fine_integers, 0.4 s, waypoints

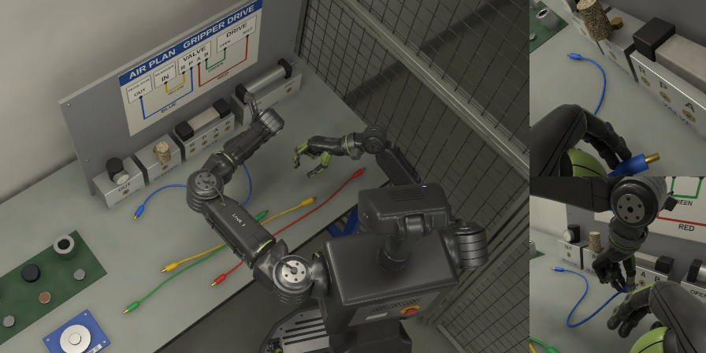R 432 69 163, -27 54 -79, 72 66 20, 30, tips 15 25 124, 24 70 125, 6 70 125, -10 40 66, -21 39 59. L 558 234 98, 25 -16 -96, 19 -96 21, 10, tips 15 -35 125, 23 -60 126, 6 -59 125, -10 -42 58, -21 -41 52. Base. Camera -450 500 1856, 45 -16 -88, -22 -97 6
43209,6864,16278,-9660,-24053,-5802,3007,1500,2451,12397,2383,6962,12496,594,6953,12491,-976,4024,6637,-2080,3929,5938,55791,23365,9831,29131,3182,3391,983,1510,-3475,12457,2341,-5991,12603,575,-5924,12524,-974,-4211,5776,-2142,-4140,5243,0,0,0

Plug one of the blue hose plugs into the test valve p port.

43219,6789,16264,-9657,-24047,-5809,3026,1510,2424,12402,2382,6972,12499,592,6962,12496,-981,4053,6566,-2050,3928,5933,55829,23314,9884,29140,3176,3397,33,1510,-4161,12258,2279,-5459,12431,555,-5518,12328,-974,-4210,5890,-2140,-4040,5350,-757,6526,91
